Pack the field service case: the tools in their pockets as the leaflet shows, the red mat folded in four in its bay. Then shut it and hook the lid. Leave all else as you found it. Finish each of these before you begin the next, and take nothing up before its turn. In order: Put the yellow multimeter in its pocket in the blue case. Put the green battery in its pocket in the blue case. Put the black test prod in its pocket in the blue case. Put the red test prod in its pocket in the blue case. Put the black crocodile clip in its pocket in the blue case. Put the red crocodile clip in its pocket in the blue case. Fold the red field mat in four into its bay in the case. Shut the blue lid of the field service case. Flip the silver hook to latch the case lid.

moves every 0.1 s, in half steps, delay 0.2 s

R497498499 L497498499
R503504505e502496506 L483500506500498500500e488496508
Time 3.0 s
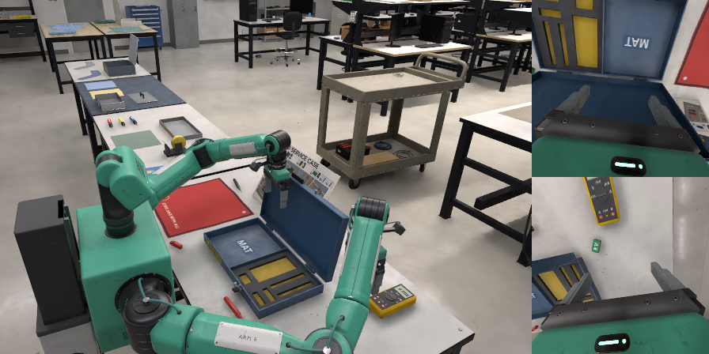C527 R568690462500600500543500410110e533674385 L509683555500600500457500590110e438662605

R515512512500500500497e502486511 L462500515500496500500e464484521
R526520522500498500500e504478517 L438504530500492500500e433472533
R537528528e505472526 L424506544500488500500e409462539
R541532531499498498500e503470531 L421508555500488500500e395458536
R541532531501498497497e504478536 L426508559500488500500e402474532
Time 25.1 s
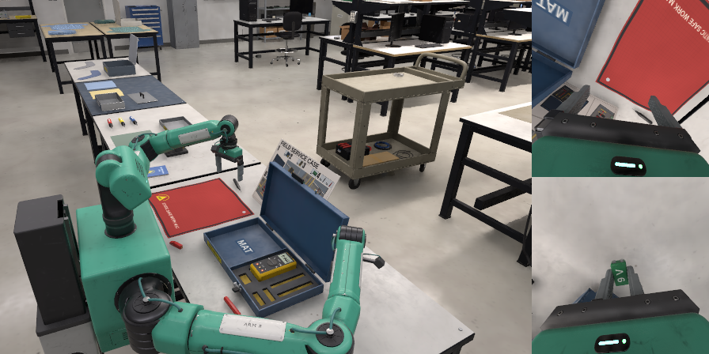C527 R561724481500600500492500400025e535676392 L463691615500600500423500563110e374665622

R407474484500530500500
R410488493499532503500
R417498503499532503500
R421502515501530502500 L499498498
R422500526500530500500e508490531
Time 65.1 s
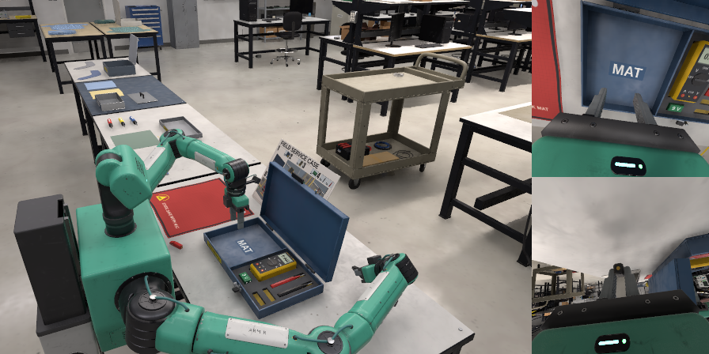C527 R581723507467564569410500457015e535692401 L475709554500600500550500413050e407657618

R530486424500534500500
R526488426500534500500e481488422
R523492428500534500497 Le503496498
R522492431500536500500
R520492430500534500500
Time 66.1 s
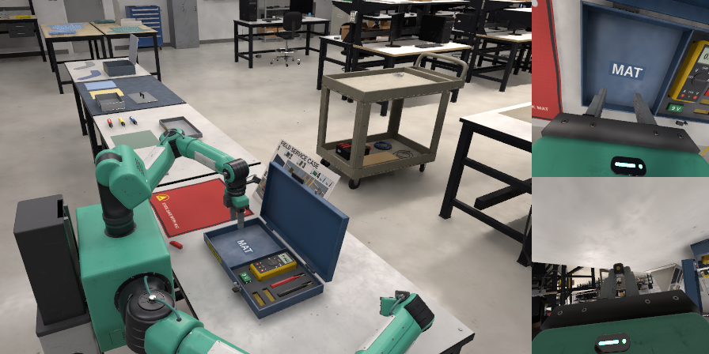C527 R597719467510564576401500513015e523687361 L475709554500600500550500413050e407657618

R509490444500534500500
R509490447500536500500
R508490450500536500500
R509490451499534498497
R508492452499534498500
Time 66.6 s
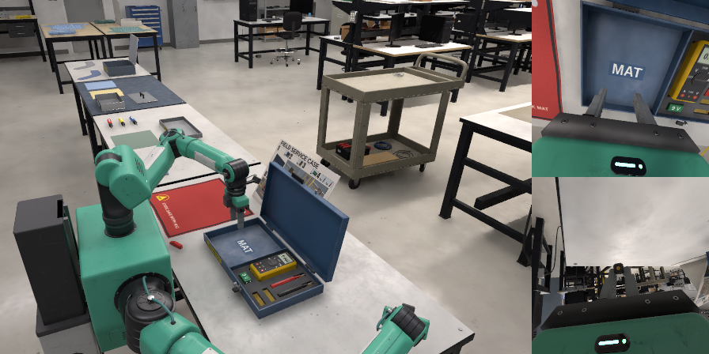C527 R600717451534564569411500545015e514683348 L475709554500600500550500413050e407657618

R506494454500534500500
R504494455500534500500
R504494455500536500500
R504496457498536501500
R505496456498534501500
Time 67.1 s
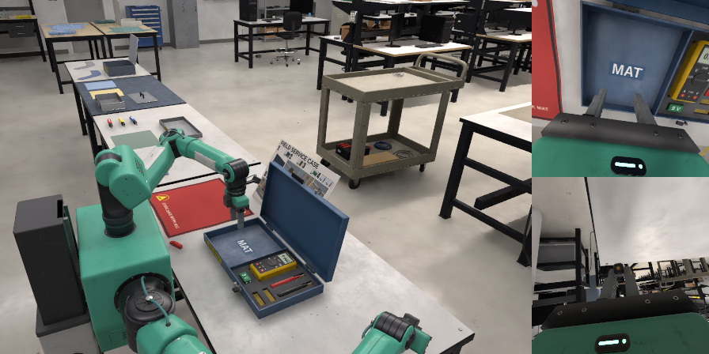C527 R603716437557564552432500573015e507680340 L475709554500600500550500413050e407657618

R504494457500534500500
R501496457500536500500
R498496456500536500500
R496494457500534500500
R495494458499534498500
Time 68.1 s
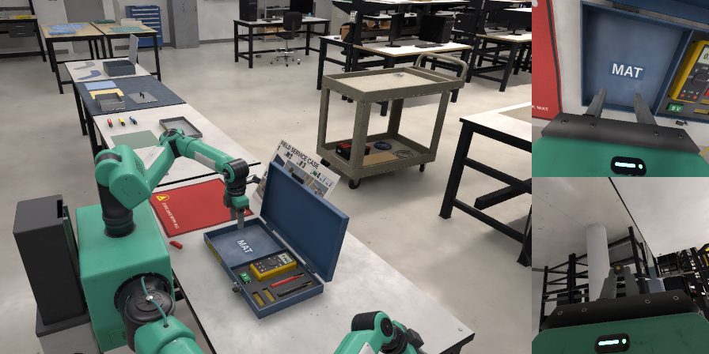C527 R604714414576564508489500599015e504680337 L475709554500600500550500413050e407657618

R490498459500536500500e507494507 Le500502500
R487498461500534500500
R485496462498534501500
R484496460498536501500
R484496460500536500497
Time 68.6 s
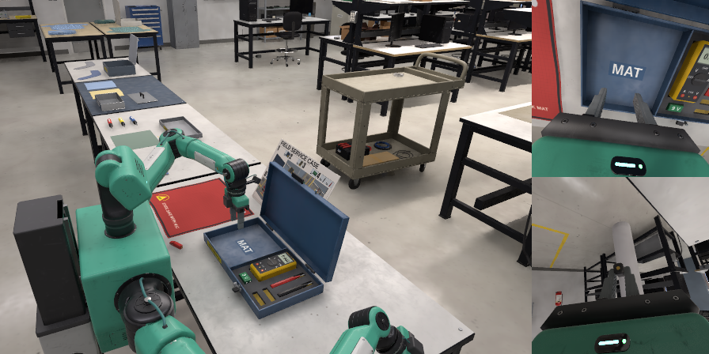C527 R602714403575564484521500598015e504680337 L475709554500600500550500413050e407657618

R482496461500534500500
R481496462499534498500
R479496464497536499500
R479496464498536501500
R477496465500534500500
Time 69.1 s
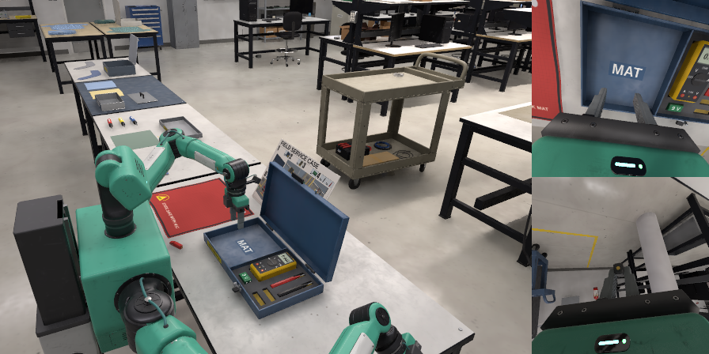C527 R598713392566564460552500586015e506680339 L475709554500600500550500413050e407657618

R477496465500534500500
R477496465500534500500
R479498471500532500500
R480498477500528500500e510496508
R482496483500520500500
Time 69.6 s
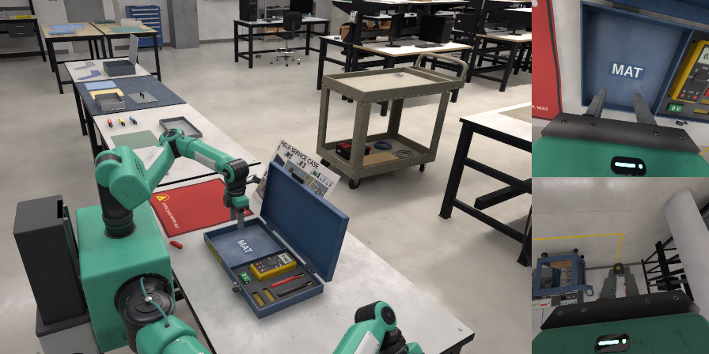C527 R593713382549564441577500564015e508680341 L475709554500600500550500413050e407657618

R485494488500514500500
R491496494
hold
hold
hold
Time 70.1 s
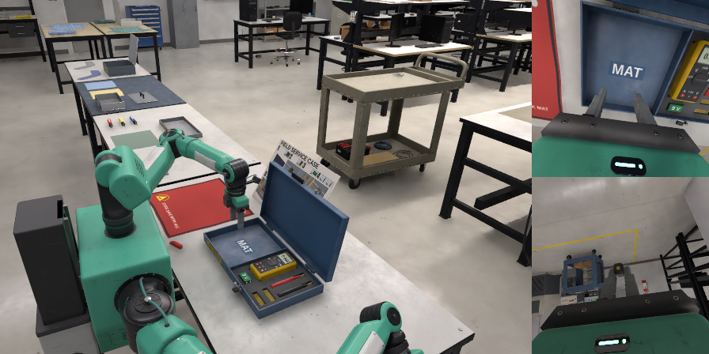C527 R589713378538564434586500550015e509680342 L475709554500600500550500413050e407657618

hold
R497498502
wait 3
B500502500
B498507500
B496514500
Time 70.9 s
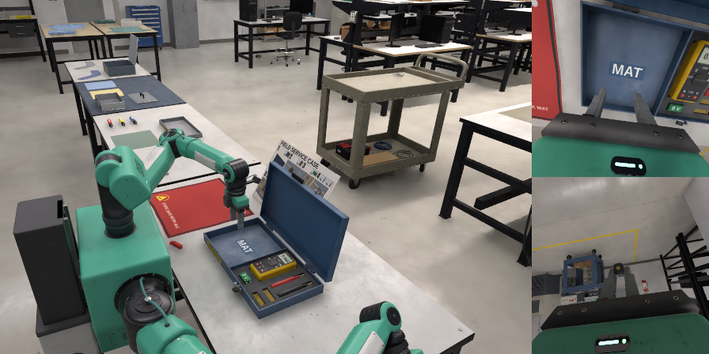C527 R589713378538564434586500550015e509680342 L475709554500600500550500413050e407657618

L493500504500500500500 B494521500
B492528500
B491535500
L498498501 B489542500
B487548500
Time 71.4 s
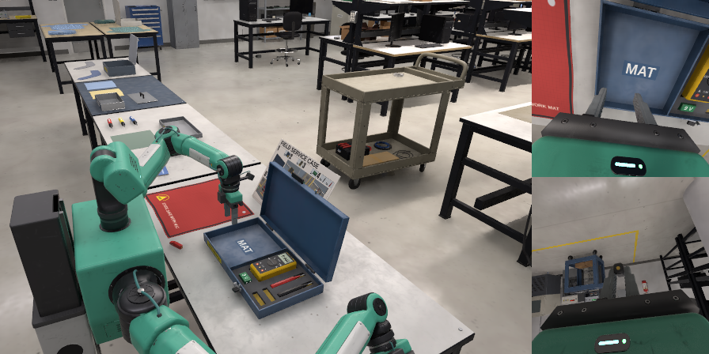C527 R580713388538565434586500550015e500680352 L466709564500600500550500413050e398657628

B486553500
B485557500
B484561500
B483564500
B482566500
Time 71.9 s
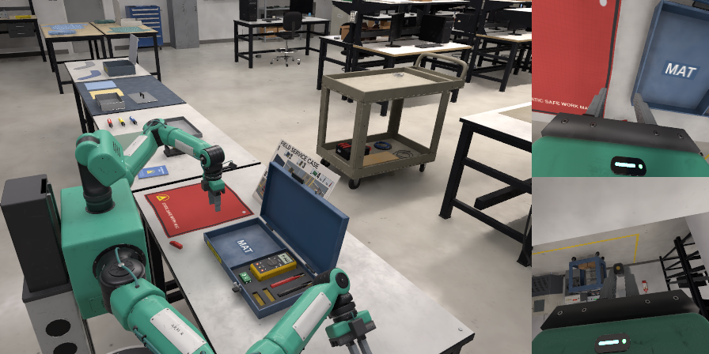C527 R563713408538564434586500550015e485680370 L449709584500600500550500413050e383657646

B482568500
B482569500
B481569500
B481568500
B482566499
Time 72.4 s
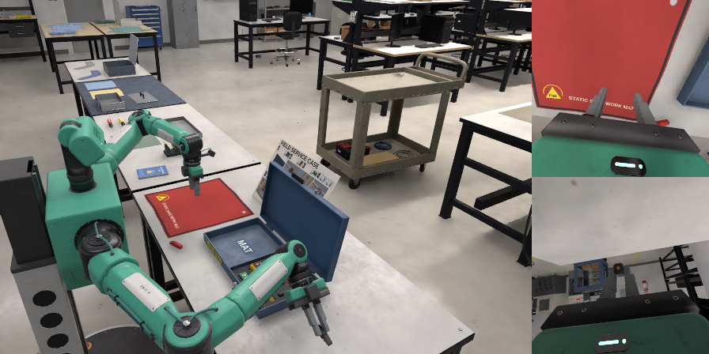C527 R538713437538564434586500550015e460680398 L424709613500600500550500413050e359657674

B483564499
B484561500
B485556500
B486551500
B488546500
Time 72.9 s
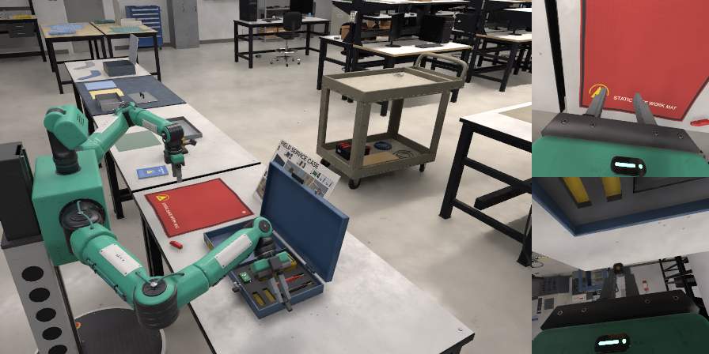C527 R514713465538564434586500550015e436680426 L400709641500600500550500413050e335657702

B490541500
B491534500
B492527500
B494520500
B497513500
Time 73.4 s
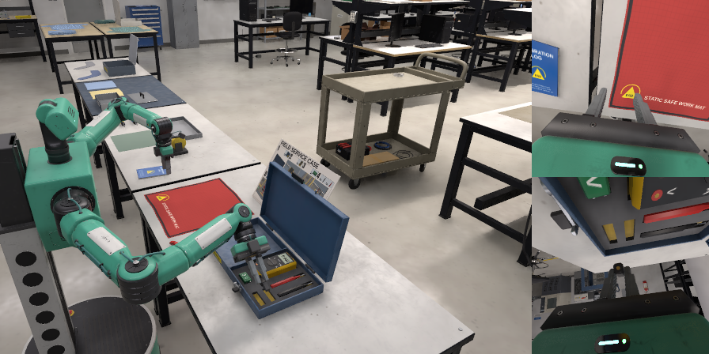C527 R498712484538564434586500550015e418680447 L384709660500600500550500413050e317657723

hold
hold
hold
hold
hold
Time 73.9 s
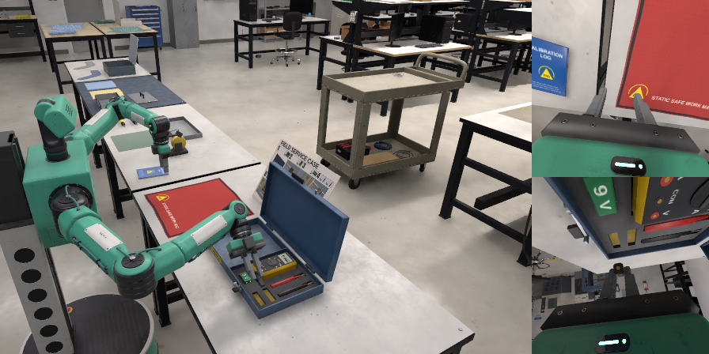C527 R496713486538564434586500550015e416680450 L382709662500600500550500413050e315657726

hold
hold
hold
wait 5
R498506497
R497514492
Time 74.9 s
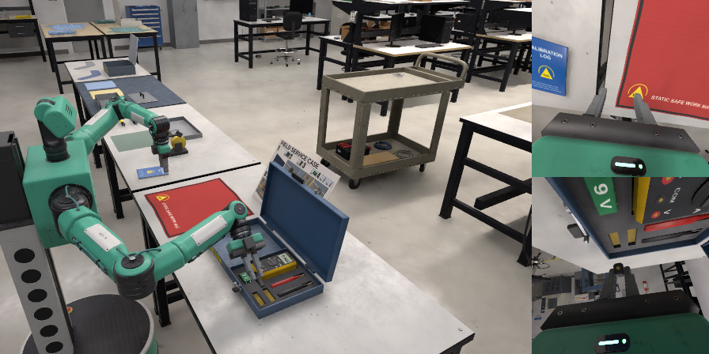C527 R496713486538564434586500550015e416680450 L382709662500600500550500413050e315657726

R499526491
R500534493
R500536496
R501534497
R500524500
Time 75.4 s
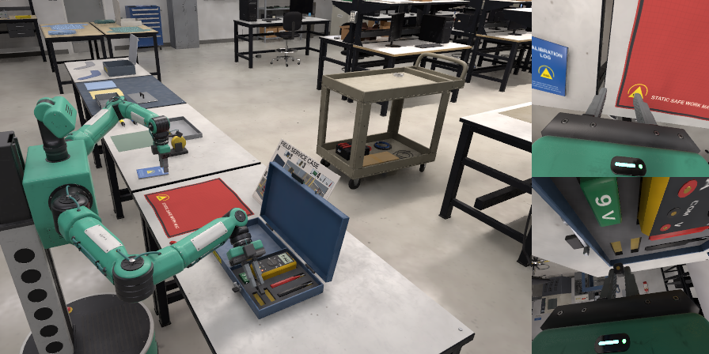C527 R497720484538564434587500550015e415681449 L382709662500600500550500413050e315657726

R498512501
R497504499
hold
hold
hold
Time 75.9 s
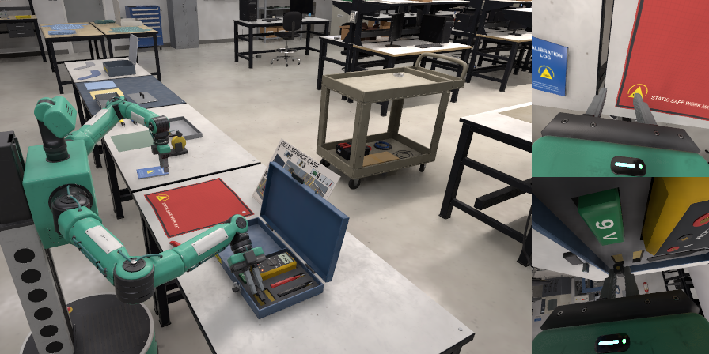C527 R497725483538564434587500550015e415683449 L382709662500600500550500413050e315657726

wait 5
R498500501
R498504501
R498506501
R497508499
R497506499
R497502499
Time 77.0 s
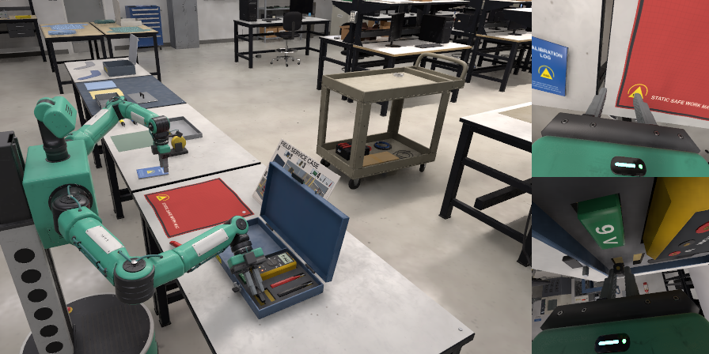C527 R497726484538564434586500550015e415683449 L382709662500600500550500413050e315657726

R497500499
hold
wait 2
R498498501
R501502502
R501504502
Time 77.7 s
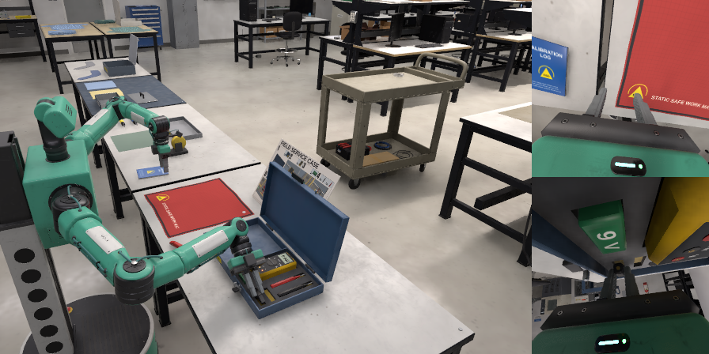C527 R497727483538564434586500550015e415683449 L382709662500600500550500413050e315657726

R499504503
hold
hold
hold
hold
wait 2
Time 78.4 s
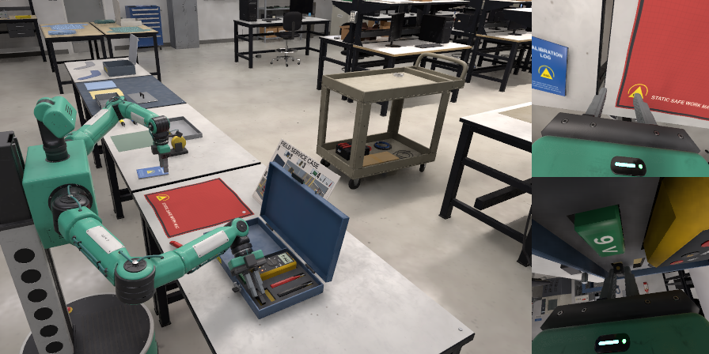C527 R497728483538564433587500550015e416684449 L382709662500600500550500413050e315657726

hold
hold
R496500500
R494498502
R494498502
R496500500
R496502500
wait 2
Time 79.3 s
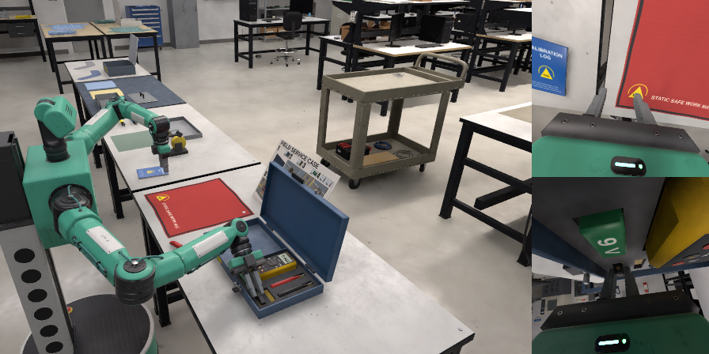C527 R497728484538564434586500550015e415684449 L382709662500600500550500413050e315657726

R497498499
hold
hold
hold
hold
R498498501500500500507
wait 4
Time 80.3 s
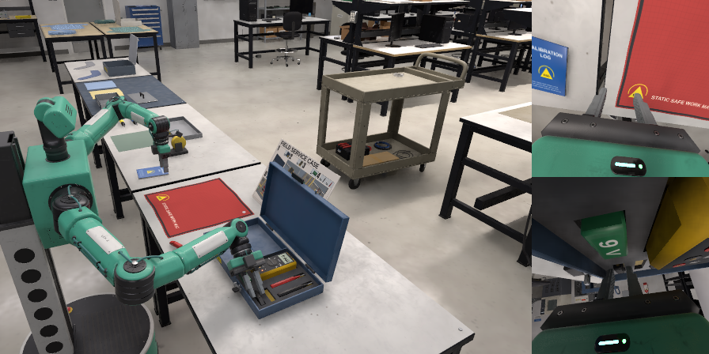C527 R497729484538564434586500550022e415684449 L382709662500600500550500413050e315657726

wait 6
R493474507
R485452517503500501500
R473442539509496506500
R458444557516490511500
R444454569521486515500e502482499
R432464572525486517500
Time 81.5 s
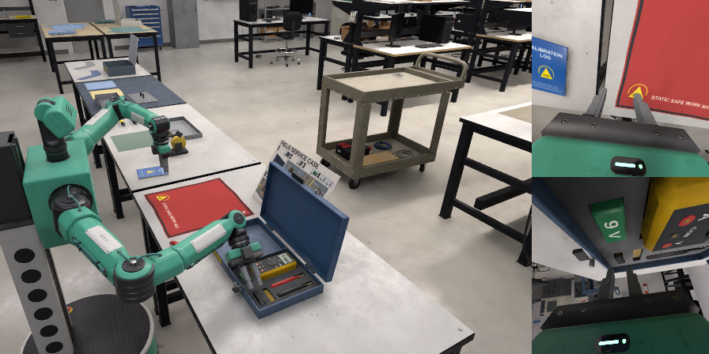C527 R493719490538569438585501552022e415681449 L382709662500600500550500413050e315657726

R427474571525488517500
R424486570524488518500
R419496571522486519500
R416500573520486520500
R412504570520486520500
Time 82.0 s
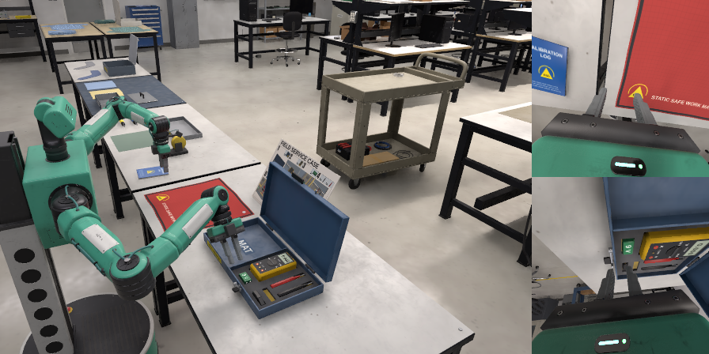C527 R476712507534584457578500562022e415679449 L382709662500600500550500413050e315657726

R409506570520486520500e510496508
R411506569520486520500
R412506566520486520500
R413512565520486523500
R417514563518486521503
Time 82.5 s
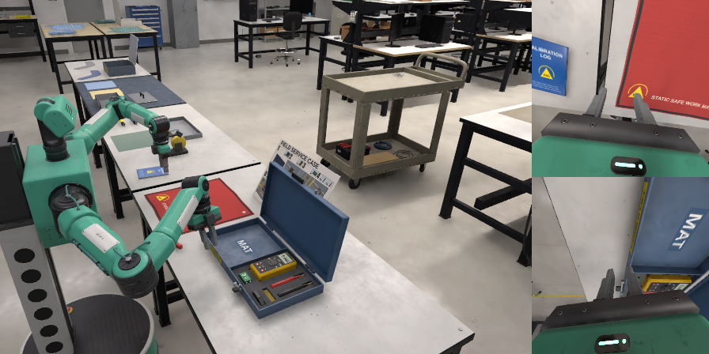C527 R451714528521596480568501573022e417679451 L382709662500600500550500413050e315656726

R416518561517488520500e515502516
R414522562516490518508
R422528552514492515500
R436534541509494511503
R455532529505496508500
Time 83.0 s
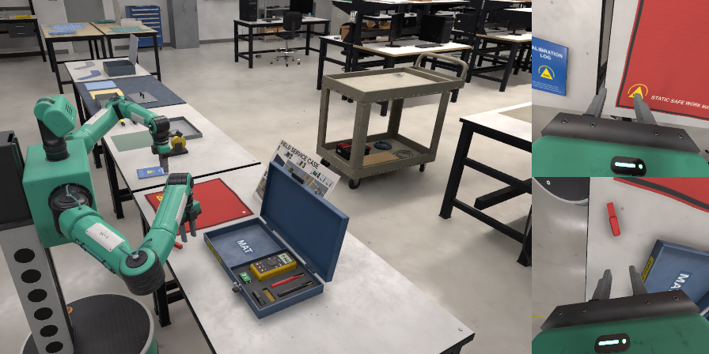C527 R430718543506600495560500580033e420680454 L382709662500600500550500413050e315656726

R468526520503498505500
R481514512
hold
R497498499501500502500
hold
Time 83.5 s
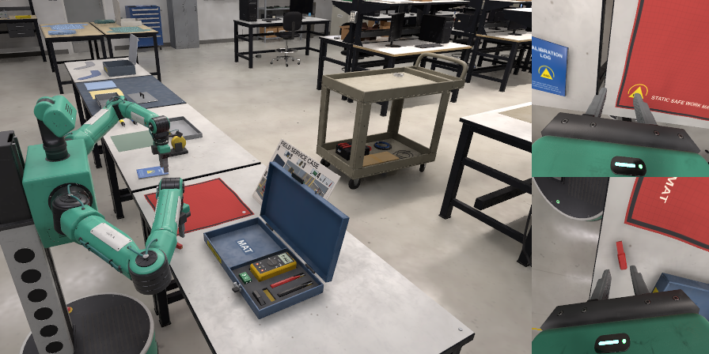C527 R419725550501600500557500582036e423683458 L382709662500600500550500413050e315656726

R500498500
hold
hold
hold
hold
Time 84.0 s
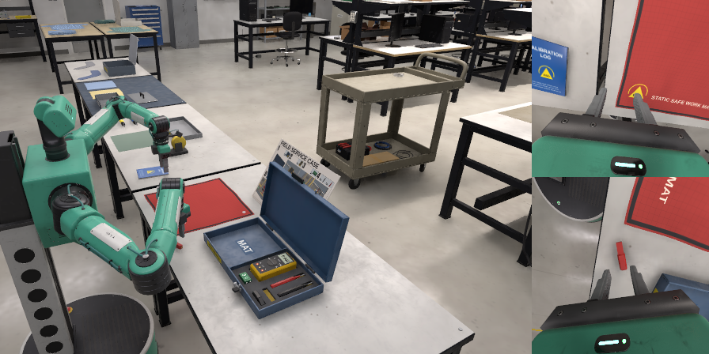C527 R419725550500600500557500582036e423683458 L382709662500600500550500413050e315656726

hold
R497506502500500500503
R493514504500500500497
R493522507500500500497
R493528507500500500497
R493530507500500500497
R494528506
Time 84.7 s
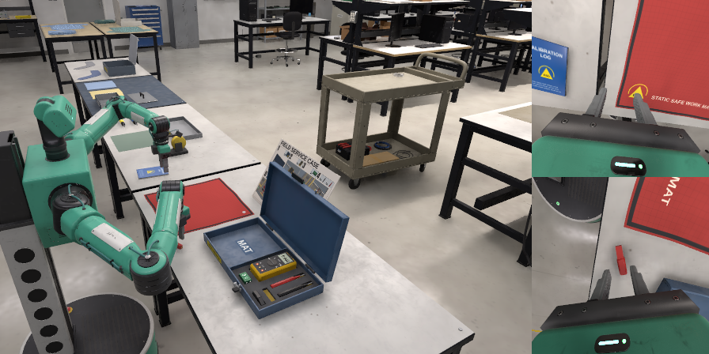C527 R419729551500600500557500582036e423685459 L382709662500600500550500413050e315656726

R496522505502500499497
R497512502
R497504499499500498500
R498500501
hold
